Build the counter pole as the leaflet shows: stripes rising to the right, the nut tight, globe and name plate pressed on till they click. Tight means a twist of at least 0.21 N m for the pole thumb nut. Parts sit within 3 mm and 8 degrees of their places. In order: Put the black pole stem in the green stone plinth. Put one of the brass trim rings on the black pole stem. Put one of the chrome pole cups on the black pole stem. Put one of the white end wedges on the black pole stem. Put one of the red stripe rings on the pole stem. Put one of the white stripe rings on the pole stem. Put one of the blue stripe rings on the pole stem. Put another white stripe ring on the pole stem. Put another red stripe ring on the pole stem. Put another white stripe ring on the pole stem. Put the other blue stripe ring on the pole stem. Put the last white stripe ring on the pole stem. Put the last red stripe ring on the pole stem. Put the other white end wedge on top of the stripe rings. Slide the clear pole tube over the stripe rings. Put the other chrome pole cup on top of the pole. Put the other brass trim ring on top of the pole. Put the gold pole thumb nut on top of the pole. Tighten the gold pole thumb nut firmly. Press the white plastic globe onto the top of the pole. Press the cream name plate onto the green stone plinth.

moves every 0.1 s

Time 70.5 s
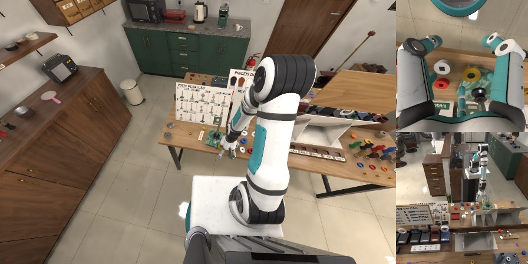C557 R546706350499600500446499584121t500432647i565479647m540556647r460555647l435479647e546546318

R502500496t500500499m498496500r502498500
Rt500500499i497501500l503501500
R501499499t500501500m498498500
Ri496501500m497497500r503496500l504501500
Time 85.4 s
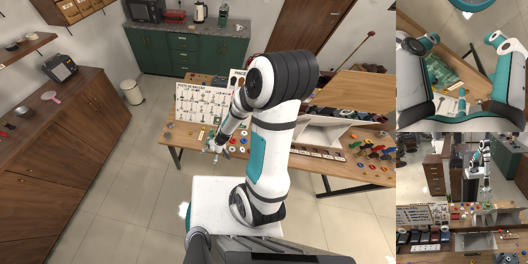C557 R521699344489599505407488535132t500426647i570477647m543560646r457560646l430477647e537540308

R446503510499494499500
R447503512499494498500
R449502517499494498500
R452501522499493499500i499500500m499499500r501499500l501500500
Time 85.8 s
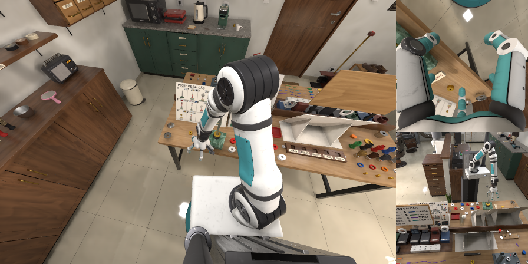C557 R499700351492600503404492526132t500426647i570477647m543560646r457560646l430477647e524544311

R454502527499493499500t500501500
R456503530500494498500r500499500
R457503532500494498500
R457503533500493499500
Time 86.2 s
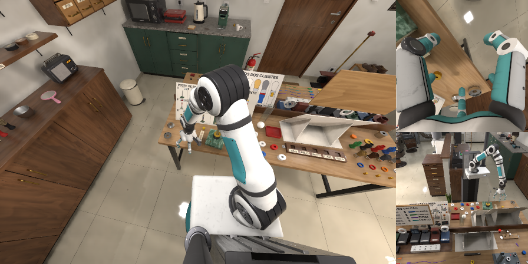C557 R480702364496600501402495517130t500427647i570477646m543559646r457559646l430477646e513552315

R458503533500493499500
R458503533500494498500r501500500
R459502532500494498500
R461502529500494498500
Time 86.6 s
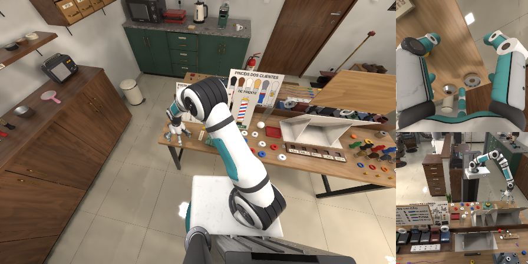C557 R462704378499600500400499507130t500427647i570477646m543559646r457559646l430477646e504564321

R470504522500495499500
R479506515500497500500
R490506508
R497505502
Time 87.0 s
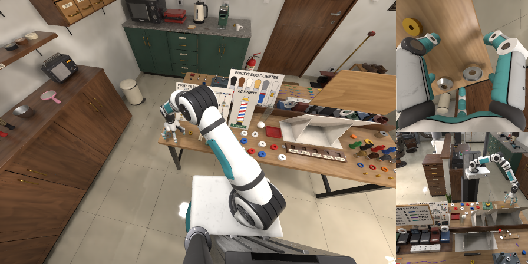C557 R454706384500600499400500503130t500427647i570477646m543559646r457559646l430477646e499573324

R500502499501500500500
R501500499
R501499499
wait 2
R501503499
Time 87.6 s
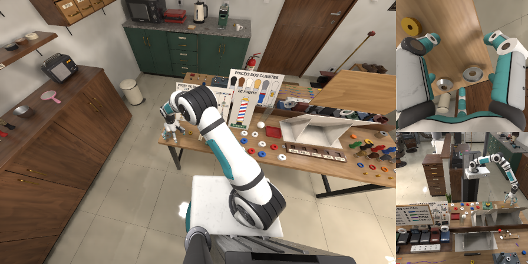C557 R454707384500600500400500503130t500427647i570477646m543559646r457559646l430477646e499574325

R501509499
R500516499
R500519500
R500516500
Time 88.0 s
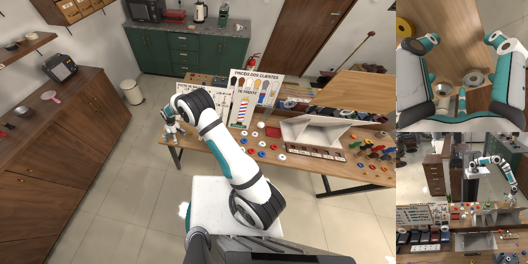C557 R453713384500600500400500503130t500427647i570477646m543559646r457559646l430477646e497578326

R501510499
R501504499
hold
hold
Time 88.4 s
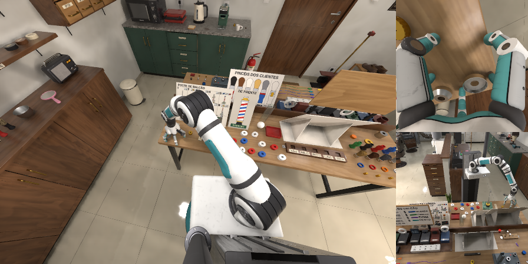C557 R453717384500600500400500503130t500427647i570477646m543559646r457559646l430477646e497580327

Rt500502500i498501500m498498500r501497500l502501500
Rt500505500i495502500m497496500r503496500l505502500
hold
hold
Ri495501501m496495501r504495501l505501501
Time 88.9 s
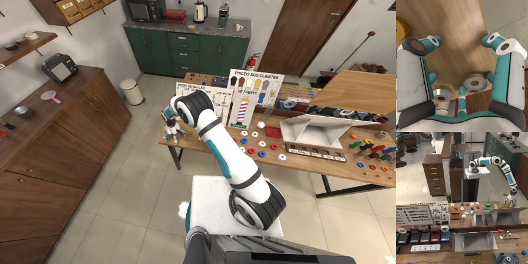C557 R453716384500600500400500503121t500431647i565479646m540555646r460556646l435479646e497580327

Rt500498500i499500500m500499500r500499500l501500500
Rt500501500
Rr499501500
Ri499501500m498498500r501498500l501500500
R500499499t500504500i496501500m497497500r503496500l504501500
R499499499t500502500i497501500r502497500l503501500
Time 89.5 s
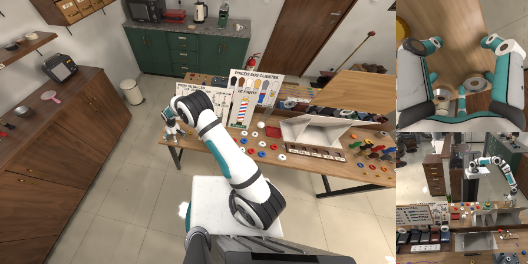C557 R453717384500600500400500503114t500434647i562480647m538552646r462552646l438480647e497581327

R498499499t500506500i492502500m495494500r505494500l508503500
Rt500502500i498501500m498498500r502498500l502501500
Rt500503500i496501500m497496500r503496500l504501500
R500498499t500502500i497501500m500500501r500500501l503501500
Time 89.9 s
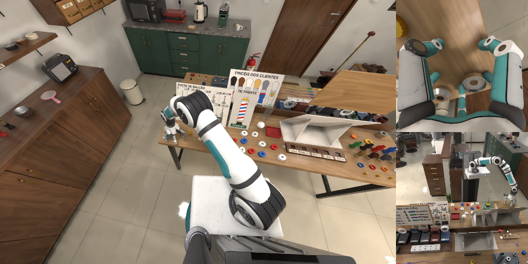C557 R453717384500600500400500503106t500437647i558481647m536549646r464549646l442481647e496581327

Rt500503500r501500500
Rt500504500m500501500r500501500
R501499499t500501500i497501500m498497500r502498500l503501500
Rt500504500i493502500m494493499r505493500l507502500
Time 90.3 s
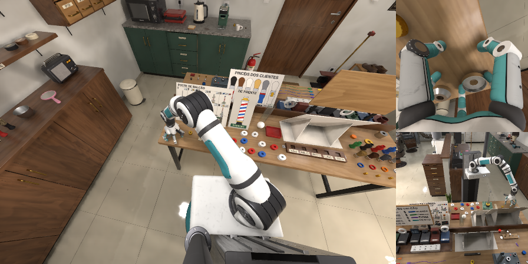C557 R452716384500600500400500503104t500441647i554482647m536548647r464548647l446482647e496581327

R501497499t500507500i488504499m491489499r509489499l512504499
R501494499i489504499m492490499r509489499l511504499
R501490499t500499500i505498500m499503500r501503500l495498500
R501488499
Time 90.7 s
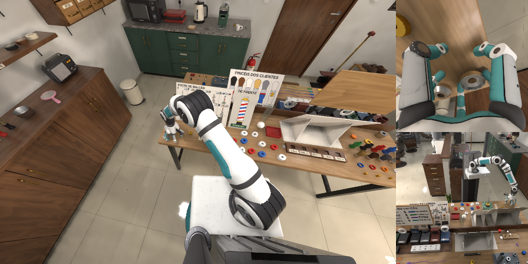C557 R452714384500600500400500503095t500445647i548484646m535543647r465543647l452484646e497579326

R501487499m499507500r500508500
R501487499i504499500m498505500r502505500
R501491499
Rr503501500l499500500
